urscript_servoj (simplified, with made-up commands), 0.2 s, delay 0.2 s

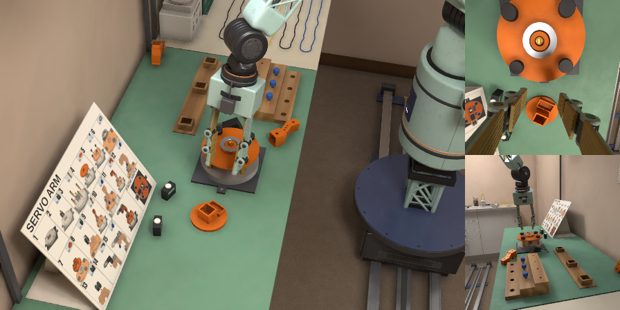R joints -41 40 99 13 30 132, 650 597 122, 8 22 -97, -98 19 -3, 62. Torso joints 55. Base. Camera 426 1780 1339, 12 -70 -71, -98 -20 4
servoj([-0.7227, 0.6900, 1.7324, 0.2249, 0.5267, 2.2969])
rq_move(166)
set_torso([0.055])
set_base([0.000, 0.000, 0.0000])

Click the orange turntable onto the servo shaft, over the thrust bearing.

servoj([-0.7641, 0.7081, 1.7725, 0.4002, 0.3288, 2.3999])
set_base([0.000, 0.000, 0.0001])
